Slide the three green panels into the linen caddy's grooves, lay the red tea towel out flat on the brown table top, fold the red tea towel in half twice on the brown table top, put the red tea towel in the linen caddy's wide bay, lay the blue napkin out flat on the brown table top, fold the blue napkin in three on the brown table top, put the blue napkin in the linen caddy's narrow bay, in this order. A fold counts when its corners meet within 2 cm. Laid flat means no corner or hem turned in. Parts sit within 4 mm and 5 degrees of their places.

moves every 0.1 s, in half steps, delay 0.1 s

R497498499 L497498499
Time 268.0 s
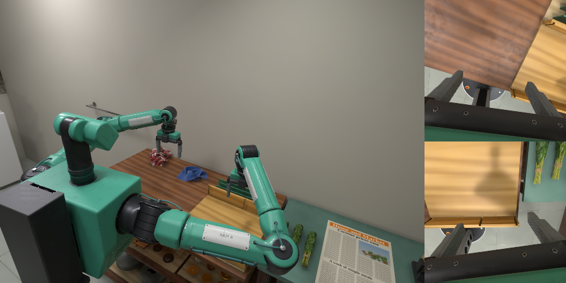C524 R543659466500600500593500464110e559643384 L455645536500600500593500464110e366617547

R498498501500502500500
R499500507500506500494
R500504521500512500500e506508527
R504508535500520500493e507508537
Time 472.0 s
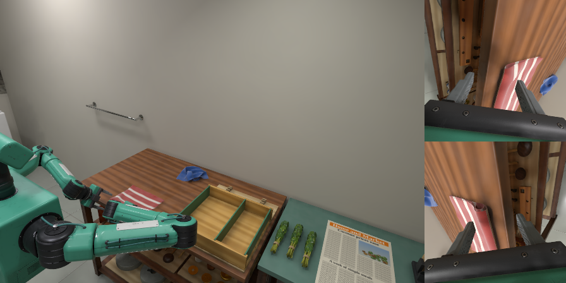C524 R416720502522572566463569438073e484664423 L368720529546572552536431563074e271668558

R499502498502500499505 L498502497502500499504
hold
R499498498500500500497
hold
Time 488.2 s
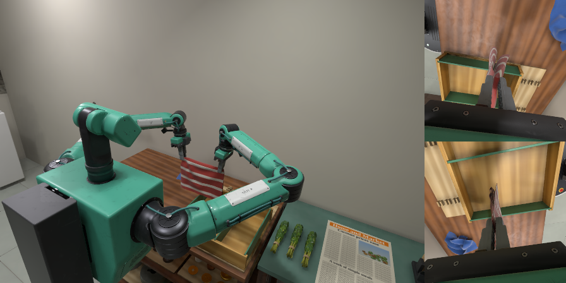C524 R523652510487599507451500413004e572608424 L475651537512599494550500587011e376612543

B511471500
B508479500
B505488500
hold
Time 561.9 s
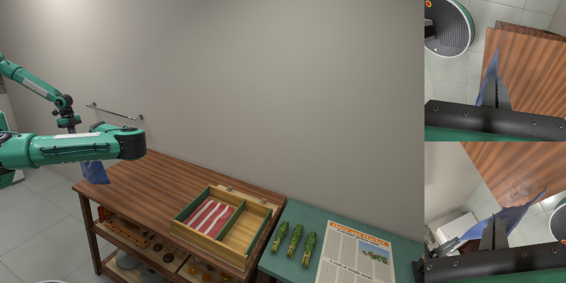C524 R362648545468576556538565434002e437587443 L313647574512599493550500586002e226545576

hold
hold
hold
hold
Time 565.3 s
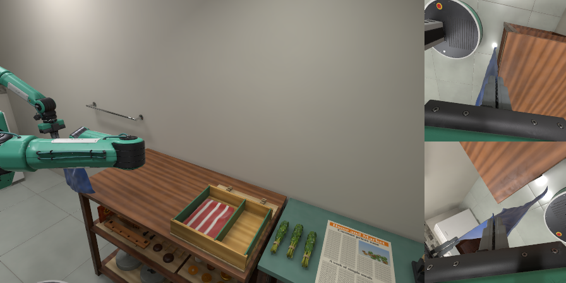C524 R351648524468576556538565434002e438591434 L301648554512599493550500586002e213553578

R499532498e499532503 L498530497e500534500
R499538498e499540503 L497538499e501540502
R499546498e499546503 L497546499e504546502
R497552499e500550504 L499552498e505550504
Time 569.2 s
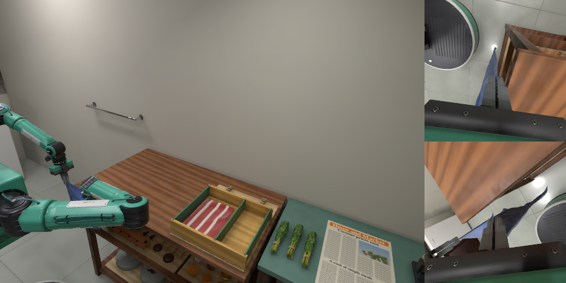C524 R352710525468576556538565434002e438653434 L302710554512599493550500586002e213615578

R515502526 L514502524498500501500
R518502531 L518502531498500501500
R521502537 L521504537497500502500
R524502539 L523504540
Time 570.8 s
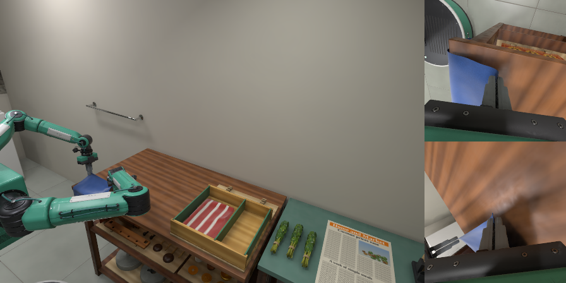C524 R371714557467576556538565434002e436651449 L321713587506598483550511586002e230627583

R524506539 L524508539495500503500
R524506539 L522508538497500502500
R524504542 L523508540497500502500
R524504542 L523506540495500503500
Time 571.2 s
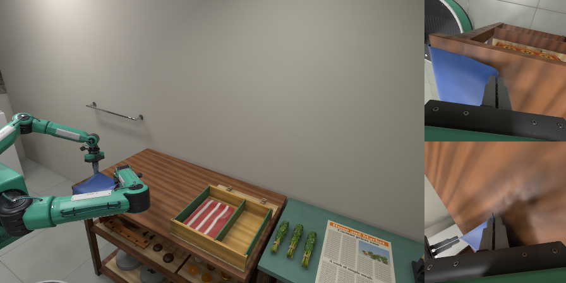C524 R376716566468576556538565434002e434653454 L326715596504598480550516585002e238631584

R525506541 L523506540495500503500
R525506541 L524506542497500502500
R524506539 L524506542497500502500
R524506539e488508532 L523506540498500504500
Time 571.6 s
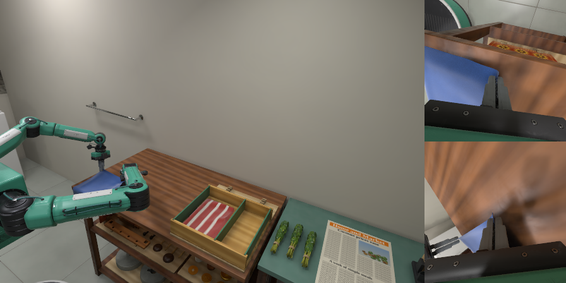C524 R382717576467576556538565434002e433655460 L331717605502597476549520585002e247637584

R523506537 L521506537497500502500e560528492
R520502535 L518506531497500502500
R515502526 L515502526497500502500
R511504519 L511506519
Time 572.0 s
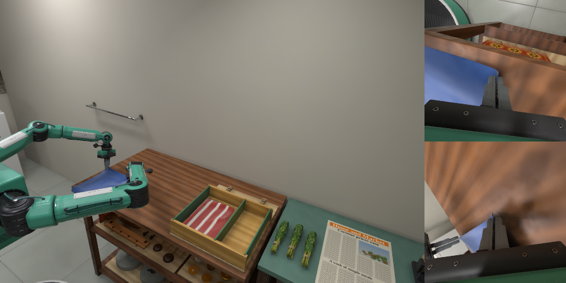C524 R387719584467576556538565434002e430656465 L336718613501596472549524584002e257642583

R508500514 L508500514
R504500507 L502500508
R501498502
R500498500 L497498499498500501500
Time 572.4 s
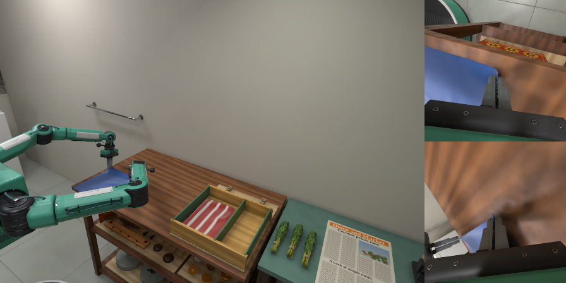C524 R389720588468576556538565434002e429658468 L338719617500596471549525584002e262645582

hold
L499498498
hold
hold
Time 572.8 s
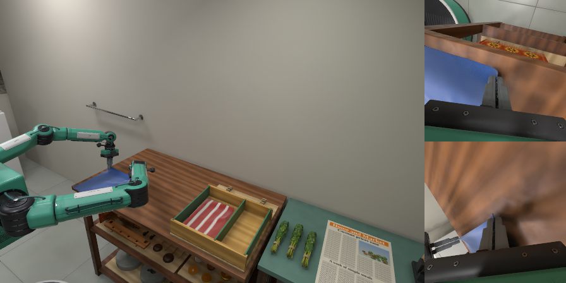C524 R389720588468576556538565434002e429658468 L339719617500596471549526583002e263645582

L497498499
R500498500 L498498501
R501500502 L500500504498500501500
R502502503 L502500508497500502500
R504502502 L505502509498500504500
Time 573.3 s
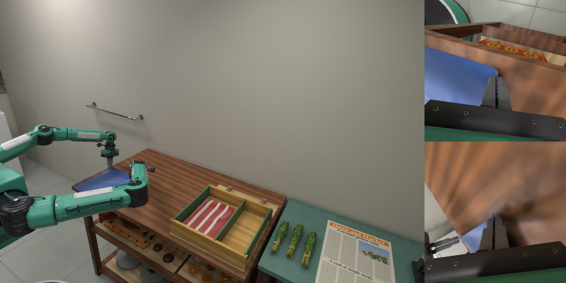C524 R389720588468576556538565434002e429658468 L339720618499595470549526583002e264646581

R505500504 L505502509498500504500
R503500505 L504500507497500502500
R502500503 L501500506497500502500
R501500502 L499500503
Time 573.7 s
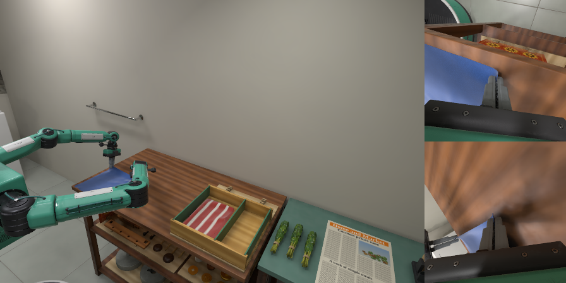C524 R390721589467576556538565434002e428659469 L340720620498595468548529583002e271650579

L498500501
R500498500
hold
hold
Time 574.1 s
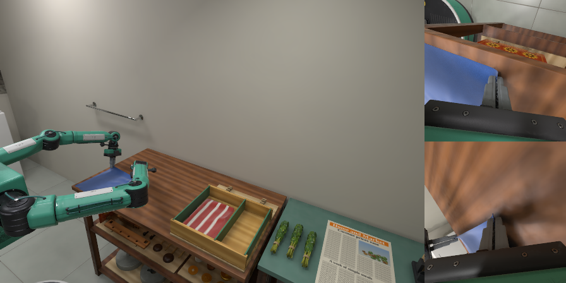C524 R391721590468576556538565434002e428660470 L341721621497594467548531582002e273652578

hold
R497496499499500498514 L496496498500500500514
R496494500499500498513 L495496496500500500513
R495492503500500500500 L493496492
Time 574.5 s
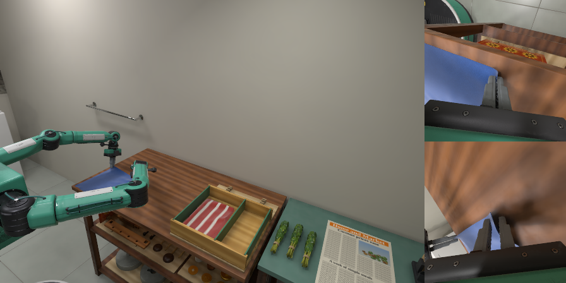C524 R391721590468577556538564434016e428659470 L341720621497594467548531582012e273652578

R494492506500500500504 L491496489500500500503
R494492506 L492496491
L493496492
R497496499
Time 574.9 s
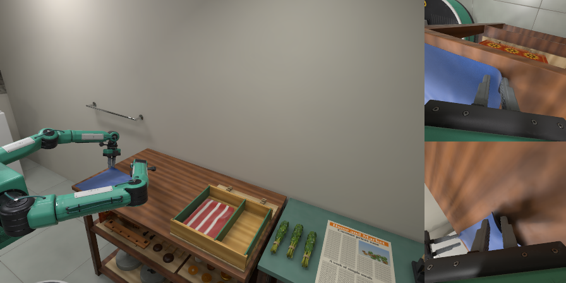C524 R390720591468577556538564434020e427659471 L340720620497594467548531582019e271650579

L498498497
R502496496 L496498500
R508498493 L491498505
R515498489 L484498512
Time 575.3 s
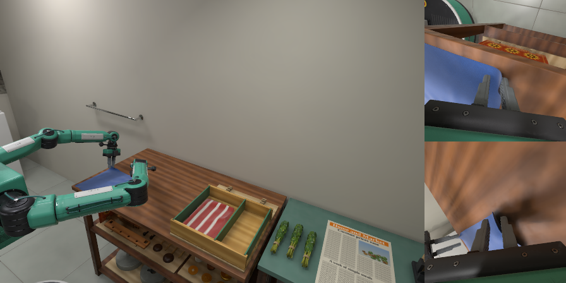C524 R391719591468577556538564434020e427659471 L339720620497594467548531582019e270650579

R520498486 L477498516
R526496485 L474496519
R526496485 L476496518
R518498487 L483498514
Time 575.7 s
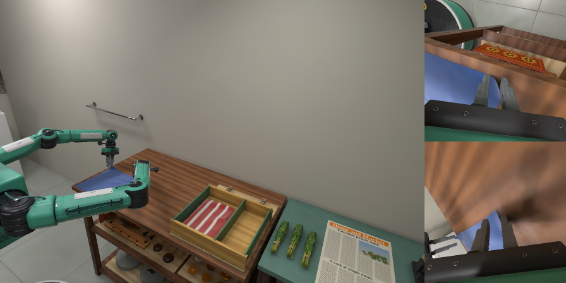C524 R396719589468577556538564434020e429659468 L335720624497594467548531582019e269651580

R509498492 L488496507500500500504
R503492494500502500500 L491492500502500499500
R500484491500506500503 L490484494505500497500
R495472487499510498500 L487472489510500494500
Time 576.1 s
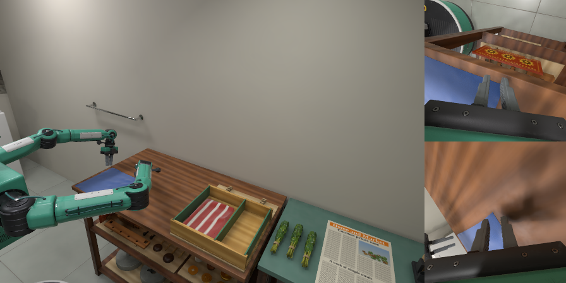C524 R398718587469577556537564433023e430659465 L333718625498595468548529583019e266649581

R492462482497514499503 L483462482514500492508
R484460472496518498500 L477458472517500490500
R479462466497522499504 L476464461518500487504e416440511
R472474458498524501500 L475476452518500487500
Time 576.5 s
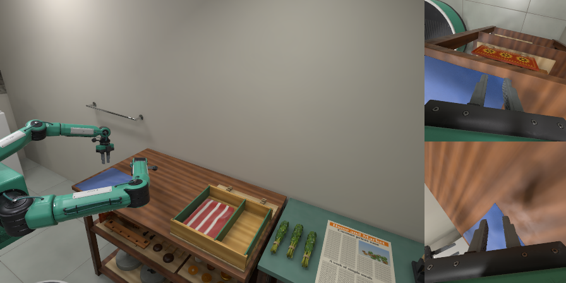C524 R396712582476578558530563428030e432653462 L330712621503598478549517585031e253640584

R465488455499522503503 L476490445518500487503
R464496453499522503500 L476498442519500489500
R462498453499522503504 L476496442516500488504
R462498453499522503500 L476496442516500488500
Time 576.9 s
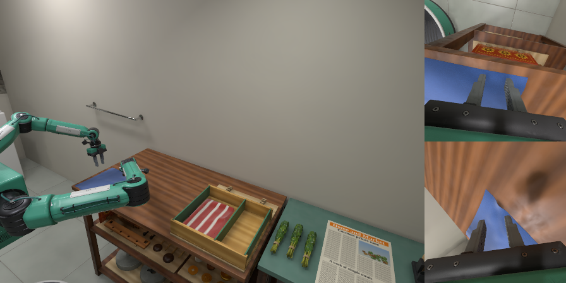C524 R389709573485578561517563424037e433646456 L325710610511599493550501586038e236629584

R459500452500524504504e503496489 L476498442517500490503e456468491
R460500454500524504500 L476498442517500490500
R463500452500522504503 L476498442517500490504
R463502452499522503500 L475498443517500490500e458496494
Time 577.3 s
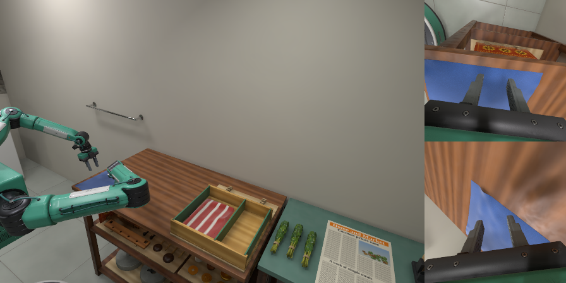C524 R381709563493578563502563422044e434645453 L320710598519598506550485586045e225622582

R461500451499524503504 L476496442518500487504
R459500452499524503500 L475498443518500487500
R461500451500522504504e499504510 L476496442517502490504e471504498
R461500451500522504500 L475498440517500490500
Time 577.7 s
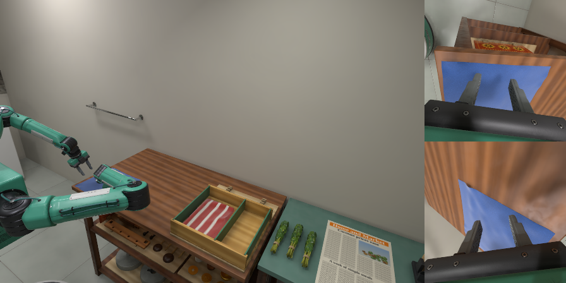C524 R373709553502578563487563423052e435648452 L315709585528594519548469582053e216619580

R462500453499522503503 L476498442517500490503
R463500452499522503500 L476498442517500490500
R464502449499522503504 L476498442519500489504
R463502452501522502500 L476502445519500489500
